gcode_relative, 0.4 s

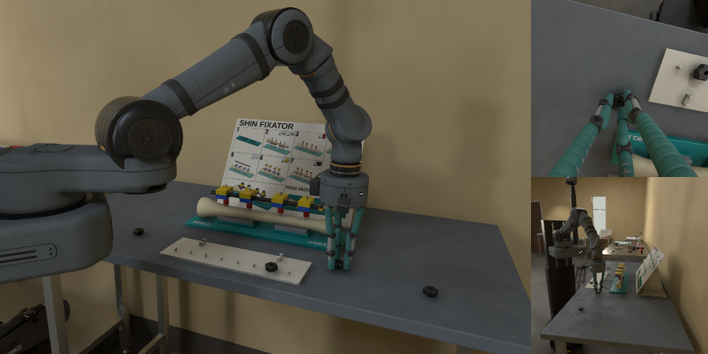R 621 -17 868, 0 -1 -100, -99 -11 0, 24. Base. Camera 109 -679 1273, 43 87 -26, 90 -44 2

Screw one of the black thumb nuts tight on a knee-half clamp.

G91 G1 X-7.8 Y20.1 Z57.2 A0.1 B0.0 C7.6 S13.9
